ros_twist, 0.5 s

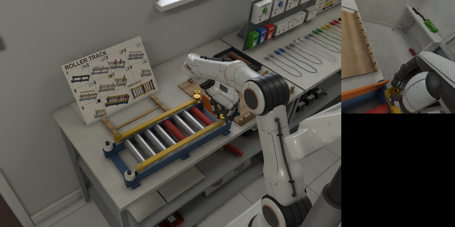R 544 -210 124, 0 0 -100, -74 -67 0, 19, tips 21 46 177, 34 86 178, 8 85 178, -15 61 79, -31 59 72. Base. Camera -126 562 1106, 58 -42 -70, -59 -81 0

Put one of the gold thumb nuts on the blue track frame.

twist: {linear: {x: 0.001, y: 0.001, z: -0.017}, angular: {x: 0.00, y: 0.00, z: 0.00}}
gripper: {position: 0.004}
thumb: {thumb_x: 0.000, thumb_y: 0.000, thumb_z: 0.000}
index: {index_x: 0.000, index_y: 0.000, index_z: 0.000}
middle: {middle_x: 0.000, middle_y: 0.000, middle_z: 0.000}
ring: {ring_x: 0.000, ring_y: 0.000, ring_z: 0.000}
little: {little_x: 0.000, little_y: 0.000, little_z: 0.000}
cmd_vel: {linear: {x: 0.000, y: 0.000}, angular: {z: 0.000}}
